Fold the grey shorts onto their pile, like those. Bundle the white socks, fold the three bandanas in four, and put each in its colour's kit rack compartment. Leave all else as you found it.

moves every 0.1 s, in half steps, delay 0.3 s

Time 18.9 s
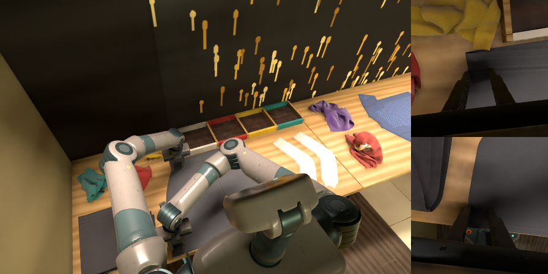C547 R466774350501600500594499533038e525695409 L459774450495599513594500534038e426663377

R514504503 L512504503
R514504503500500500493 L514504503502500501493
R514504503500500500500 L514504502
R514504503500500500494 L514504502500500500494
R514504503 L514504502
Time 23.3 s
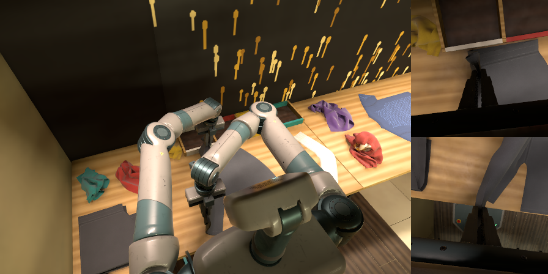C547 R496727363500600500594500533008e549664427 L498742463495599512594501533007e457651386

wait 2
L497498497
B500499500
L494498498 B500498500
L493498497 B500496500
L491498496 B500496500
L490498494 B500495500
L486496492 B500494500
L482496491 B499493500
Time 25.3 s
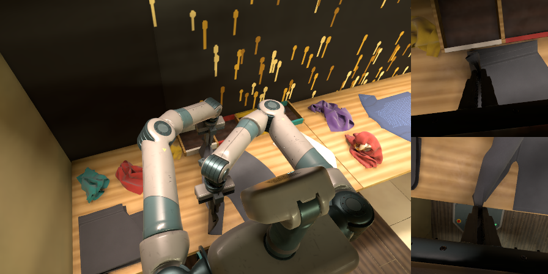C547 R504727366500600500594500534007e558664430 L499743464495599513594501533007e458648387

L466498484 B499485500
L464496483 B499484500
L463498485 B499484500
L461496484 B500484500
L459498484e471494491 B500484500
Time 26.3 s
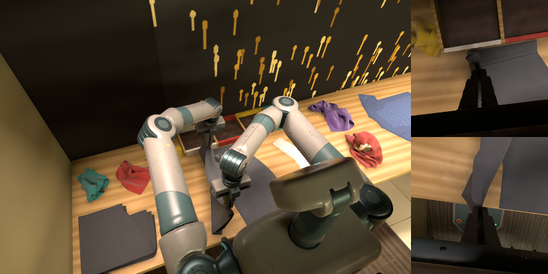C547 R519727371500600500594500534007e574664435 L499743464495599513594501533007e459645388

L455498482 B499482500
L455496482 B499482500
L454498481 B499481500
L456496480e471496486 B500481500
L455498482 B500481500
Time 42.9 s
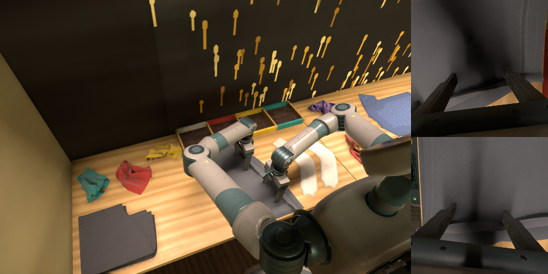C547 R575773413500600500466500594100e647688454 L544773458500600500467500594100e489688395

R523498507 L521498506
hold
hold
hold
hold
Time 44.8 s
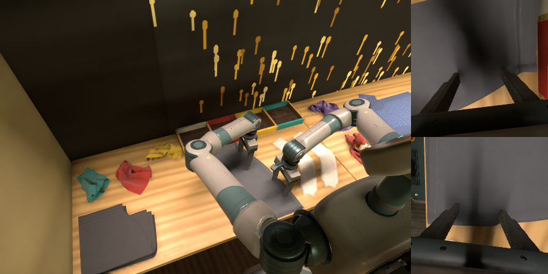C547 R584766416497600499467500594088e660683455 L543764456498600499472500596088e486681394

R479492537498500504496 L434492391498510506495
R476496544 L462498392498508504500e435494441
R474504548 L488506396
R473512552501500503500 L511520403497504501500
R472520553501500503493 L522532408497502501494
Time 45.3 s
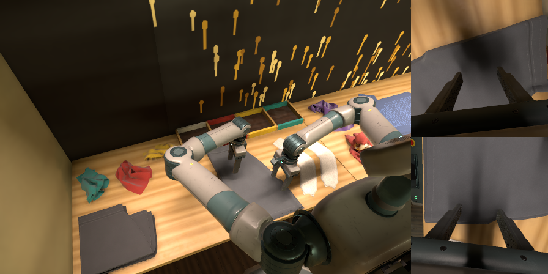C547 R582763420494600498467500594077e661681455 L528761441495600498478501598076e472679384

R476522549 L524536419
R480518539 L524532436498500499500
R488512525 L517520459
hold
hold
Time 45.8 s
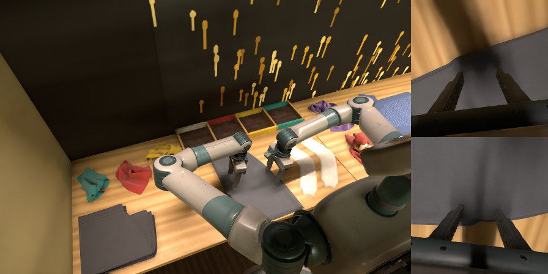C547 R576766431493600497467500594070e660682455 L529766421493600498481501598070e464683376

hold
hold
hold
R501504498 L501504498
R499516497 L499516497
R499526497 L499526497
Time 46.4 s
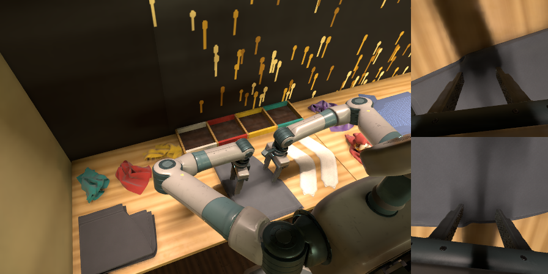C547 R575768434493600498467500594070e660682455 L530768418494600497481501598070e464684375

R499532497 L499532497
R499528497 L499528497
R499522497 L499522497
R499514497 L499516497
R499510497 L499512497
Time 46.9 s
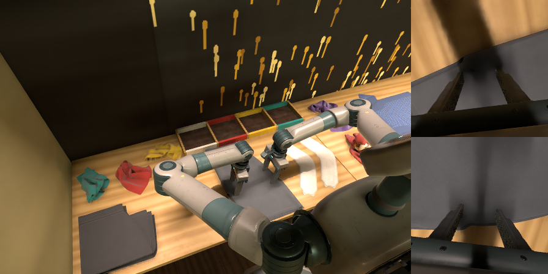C547 R574772434493600498467500594070e659685454 L530772418494600497481502598070e465687375

R499510497 L499510497
L499506497
R499506497498500499492 L499506497498500499492
hold
hold
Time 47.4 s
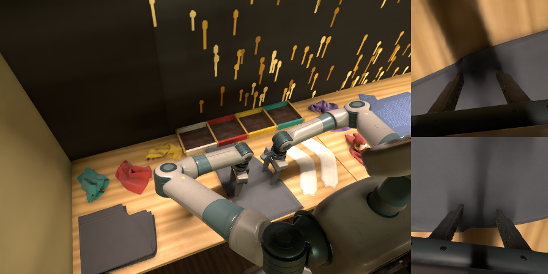C547 R574774433493600498467500594070e659686454 L530773418494600498481501598070e465688374

R501504498
R501504498500500500493 L500504496497500501493
hold
hold
L500506496
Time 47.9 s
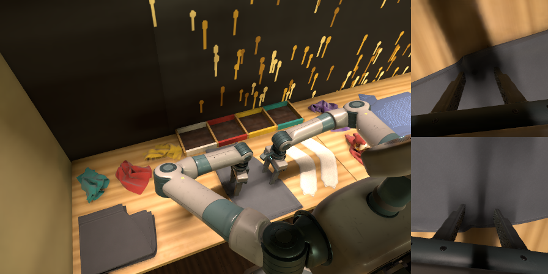C547 R574773433494600497467500594056e658686454 L530773418494600498481501598056e464688374

R501506498499500502493 L500506496500500500492
hold
R503504499
hold
R501506498500500500492 L500504496497500501492
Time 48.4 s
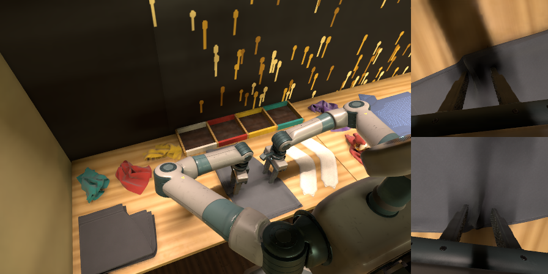C547 R574774433493600498467500594049e658686454 L530773418494600498481501598049e465688374

hold
L500506496
hold
R503504499500500500492 L500506496498500499493
hold
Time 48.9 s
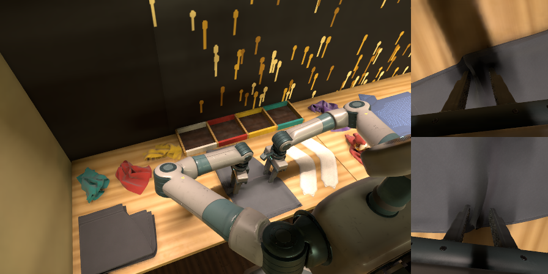C547 R574773433493600497467500594042e659686454 L530773418494600498481501598041e465688374

R503506499
hold
R503506499500500500493 L500504496499500502492
hold
L502506496
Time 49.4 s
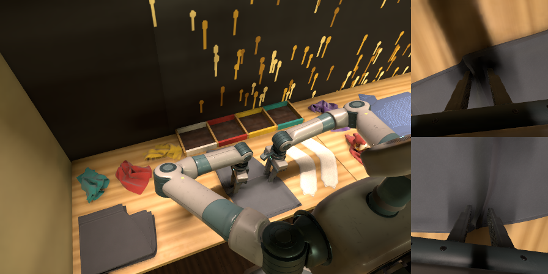C547 R574773433493600498467500594035e659686454 L530773418494600498481501598035e464688374

hold
R502506501500502500491 L500506496498500499492
hold
L499506497
hold
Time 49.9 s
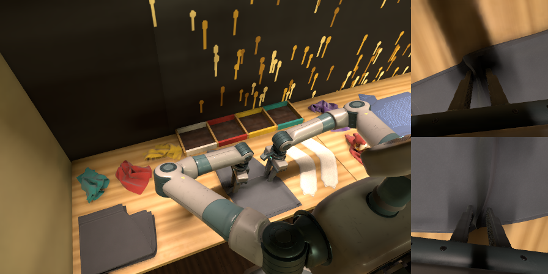C547 R574773433493600498467500594021e659686454 L530773418494600498481501598021e465688374

R503506499500500500492 L499506497499500502492
hold
hold
hold
R500506500500500500493 L499504497500500500494
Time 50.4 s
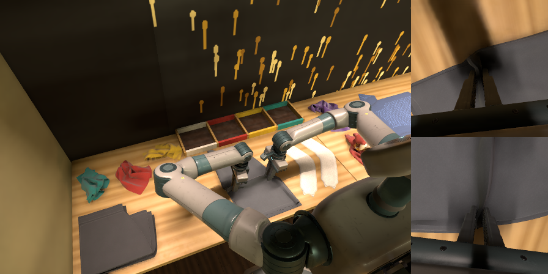C547 R574773433493600497467500594015e659686454 L530773418494600498481501598015e465688374

hold
L499506497
R503506499
R503506499501500498495 L501506498499500502495
L501506498499500502495
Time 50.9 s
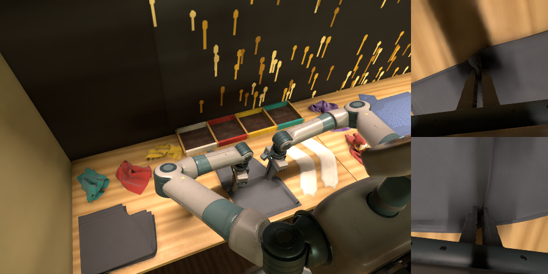C547 R574773433493600497467500594010e659686454 L530773418494600498481501598010e465688374

R503506499
hold
L499504497
hold
L499506497
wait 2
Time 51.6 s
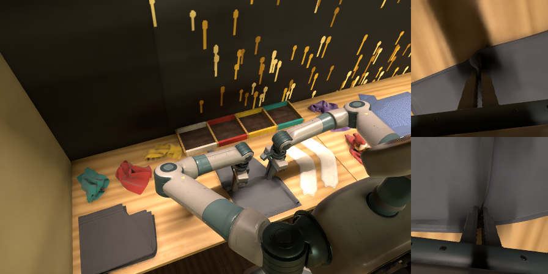C547 R574773433493600497467500594008e659686454 L530773418494600498481501598008e465688375

hold
R503496499 L501496498
R504484500 L501484498
R504466502 L500466500
R501448503 L498448499
R499432502 L497434501
R496424500 L497426503
R495420502 L494422504
R494420504 L495420502e490452503
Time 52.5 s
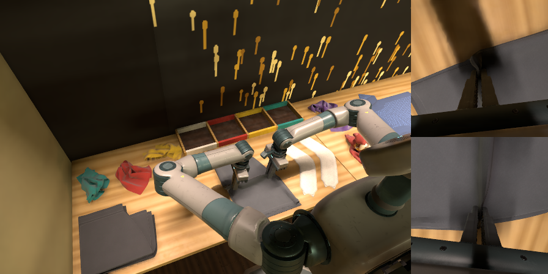C547 R574770434493600497467500594008e659684455 L530770418493600498481501598008e464686375

R493420508 L494418504e490448503
R492420510 L493418506e492446503
R490424509 L491422507
R488430508 L488430508
R490444504 L489442506
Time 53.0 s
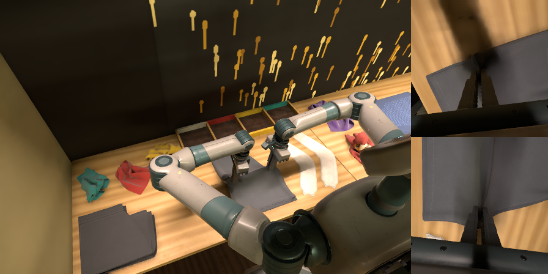C547 R573755435493600498467500594008e659675456 L529755419494600498481501598008e462677375

R490456503 L491456505
R494472500 L495472502
hold
R500494500
hold
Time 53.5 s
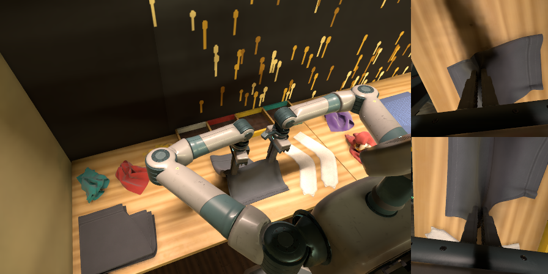C547 R571742437493600497467500594008e658668457 L527742420494600498481501598008e461669375

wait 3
R503498499
hold
hold
R498486499 L500486500
R493472501e493478501 L494472504
R487452506 L490452509
R484434507 L485436511
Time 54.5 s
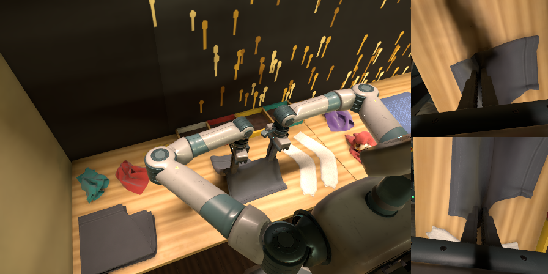C547 R571740437493600497467500594008e657667457 L526741421494600498481501598008e461668375

R482418508 L480418513
R479408509 L478406513
R478404506 L478402511
R476404505 L480400507e497438492
R477402504 L481398505e499440493
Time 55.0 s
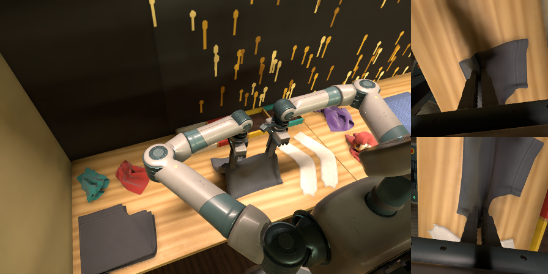C547 R568732438493600497467500594008e656661457 L524732423494600498481501598008e460663374

R480400501 L481398503e497442490
R481404499 L483402500e500438489
R484412498 L484412496e500430485
R486426497 L487426495e502434486
R491442494 L489444495e501452487
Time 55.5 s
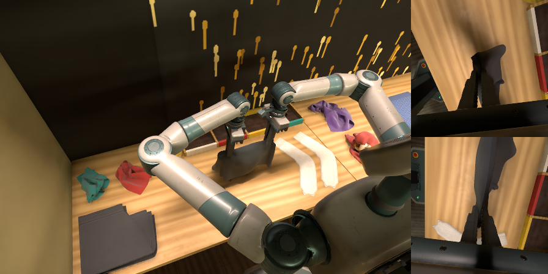C547 R564713440493600497467500594008e651650456 L520713425494600498481501598008e459652372

R494462493 L494464498
hold
L501492498
hold
R503498499
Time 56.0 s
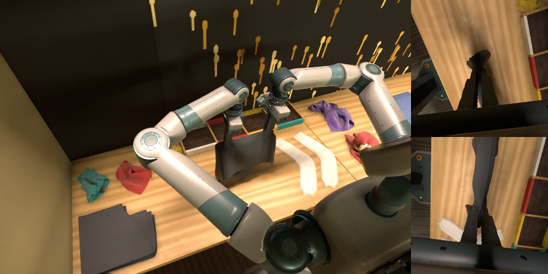C547 R561699439493600497467500594008e648642455 L517699424494600498481501598008e459641369

hold
hold
hold
hold
hold
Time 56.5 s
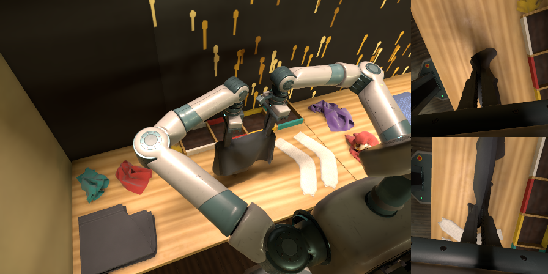C547 R560699439494600497467500594008e648641455 L517699424494600498481501598008e459640369

hold
B500501506
B501504517
B502507530
B503510543
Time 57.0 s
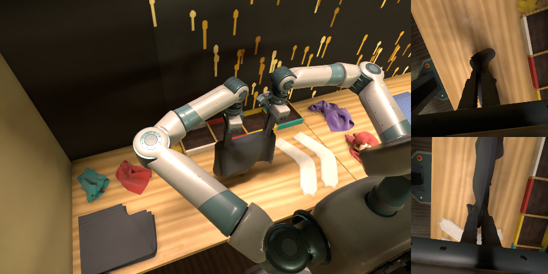C547 R560699439494600497467500594008e648641455 L517699424494600498481501598008e459640369

B504513554
B505516564
B505518572
B504519578
B504519581
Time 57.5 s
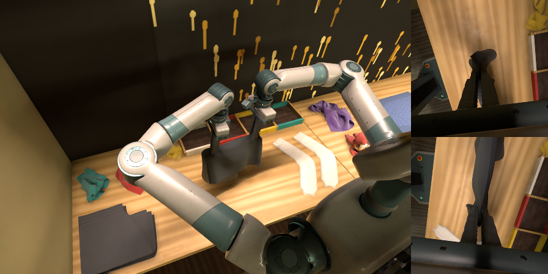C547 R542699433494600496456500590008e627641458 L501699413494600497470501595008e449640351

B505519582
B505519580
B505518576
L503498500500498500500 B504517569
B504514561
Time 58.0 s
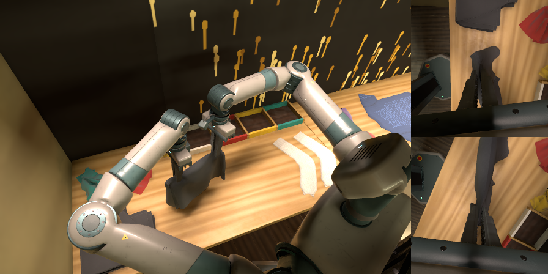C547 R502699409495600495434500575008e577641457 L467699379495600495445501584008e435640306

B503512550
B503509539
B502506525
B501503512
hold
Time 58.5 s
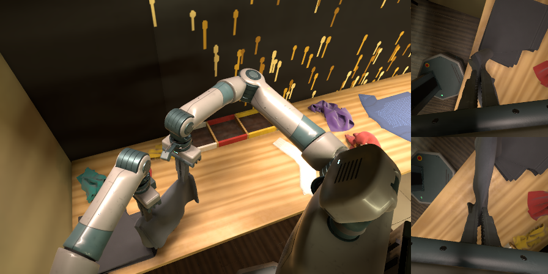C547 R472699379497600494417500556008e531641443 L446699341497600495426501567008e433640261

hold
hold
hold
hold
hold
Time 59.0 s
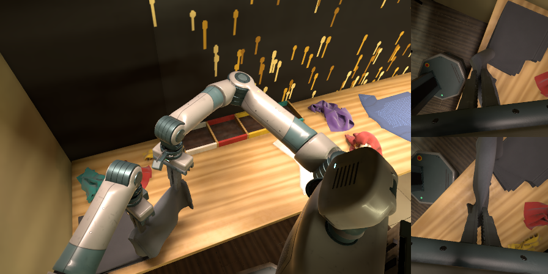C547 R469699375497600494415500553008e528641442 L444699336497600494424501565008e433640257

hold
hold
hold
hold
hold
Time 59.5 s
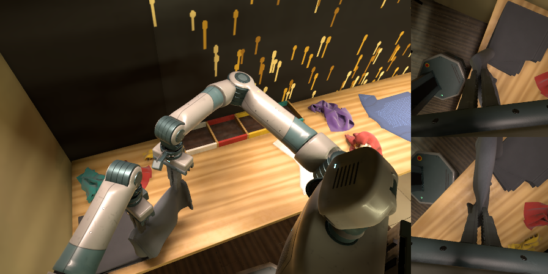C547 R469699375497600494415500553008e528641442 L444699336497600494424501565008e433640257

hold
hold
hold
hold
hold
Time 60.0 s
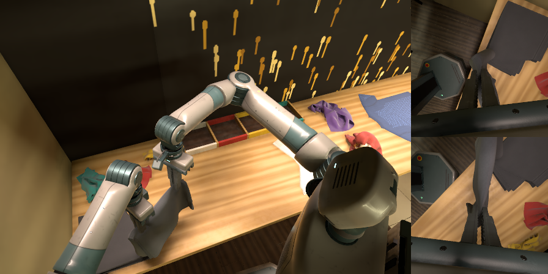C547 R469699375497600494415500553008e528641442 L444699336497600494424501565008e433640257

hold
hold
hold
hold
hold
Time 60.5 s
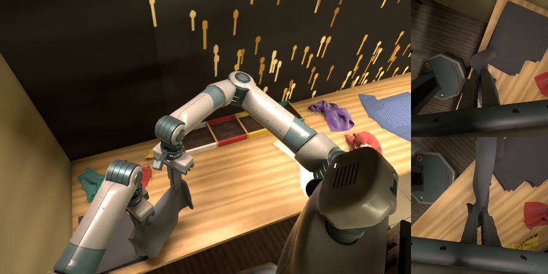C547 R469699375497600494415500553008e528641442 L444699336497600494424501565008e433640257

hold
hold
hold
hold
hold
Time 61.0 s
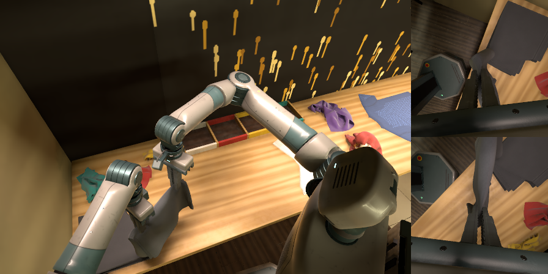C547 R469699375497600494415500553008e528641442 L444699336497600494424501565008e433640257

hold
hold
hold
hold
hold
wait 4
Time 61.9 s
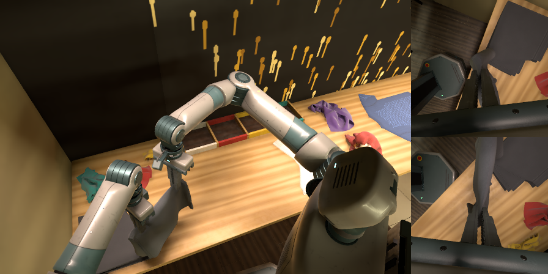C547 R469699375497600494415500553008e528641442 L444699336497600494424501565008e433640257

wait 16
R495498503501502502500 L491498505501502502500
R486498508502504503500 L479498512502504503500
R472498516505508504500 L462498522503508505500
R462498522506510506500 L450498529506510506500
R451498528507514508500 L436498536506512506500
R443498530507516508500 L426498540507514508500
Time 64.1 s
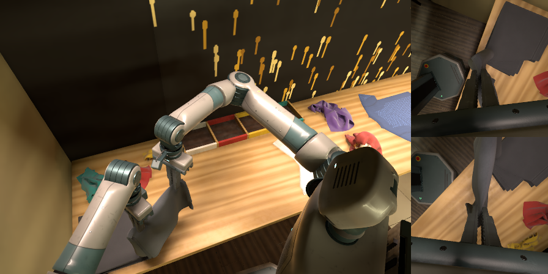C547 R468699376496600495416499555008e527641441 L442699337496600495425500566008e433641257

R441498529508516509500 L421498543508516509500
R437498531508516509500 L420500545509516511500
R439498530508518509500 L420498545509516511500
R440498532508518509500 L420498545509516511500e501502530
R442500531508518509500 L418496546507516512500e502502531
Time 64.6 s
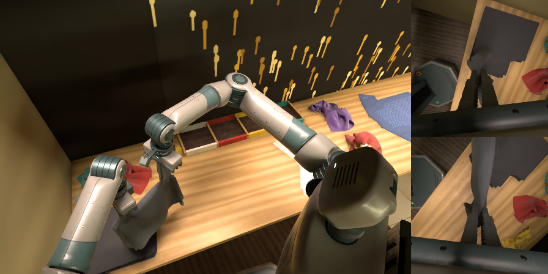C547 R457699381491600499422493562008e525641439 L429699345492600499431495572008e433642260

R442500531509516511500 L418494546507516512500
R441500529507516512500e481496479 L419496548507516512500
R441500529507518512500 L419498548508516509500
R441502526509518511500 L421498547509516511500
R441502526509518511500 L421498547509516511500
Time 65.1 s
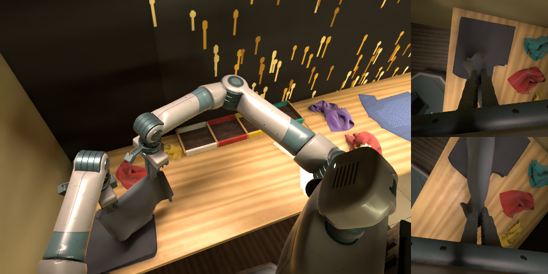C547 R445699387486599506430486570008e522641436 L412699354486599505440487579008e433643266

R440500525509518511500 L422500549509516511500
R442500524510518510500 L423502551510518510500
R443500525512520509500 L424504552513520511500e504514544
R443502525515522510500 L425504554516520512500
R443504525518522511500 L424506552519522512500
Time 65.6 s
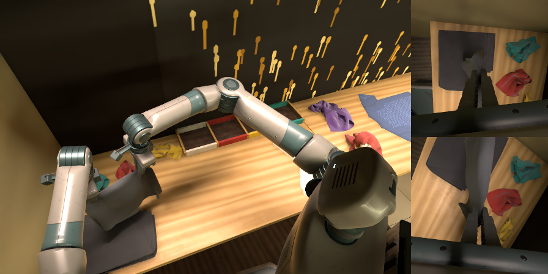C547 R432700392480597512440478577007e518640431 L396699363481597512450480584008e433645273

R442506524519522512500 L424508552519522512500
R442508524520522511500 L424510552519524512500
R441510522518522511500 L425512554519522512500
R446512519518522511500e460510438 L431512553519522512500
R452510516517520509500e462512437 L437512547518520511500
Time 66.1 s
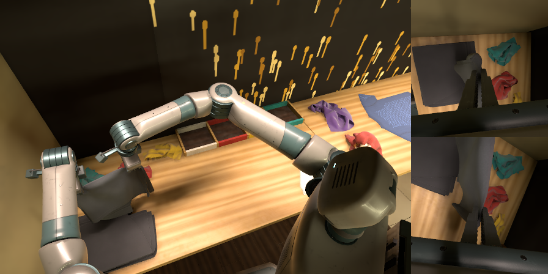C547 R421701397477594525454467582007e511640423 L381701374478594525464468588008e434649280

R461508513514516508500e469510446 L449508540515516510500
R471506510511512507500 L462504531511512507500
R483504507507508505500 L479502519
L492498509505504504500
hold
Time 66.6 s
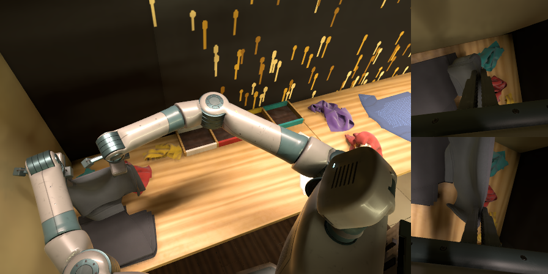C547 R410704401476589538467456583007e504642412 L367704383477589538478457588008e436654290

hold
hold
hold
hold
hold
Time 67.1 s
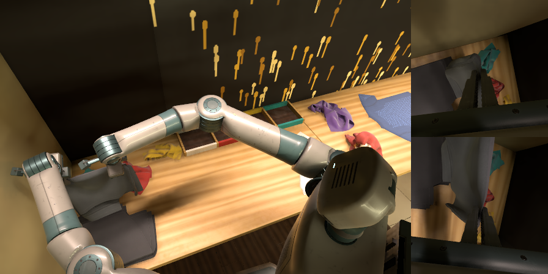C547 R408705402476588541470453583007e503642409 L365705385476588541481454587008e436656293

L507496501
hold
hold
L506494499
hold
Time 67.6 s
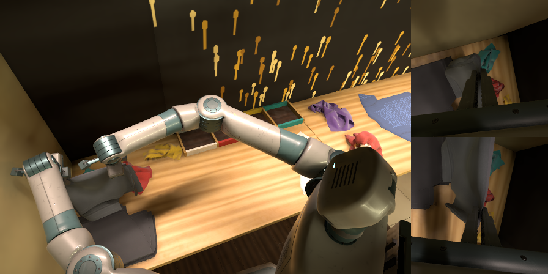C547 R408705402476588541470453583007e503642409 L365705385476588541481454587008e436656292

hold
hold
hold
hold
hold
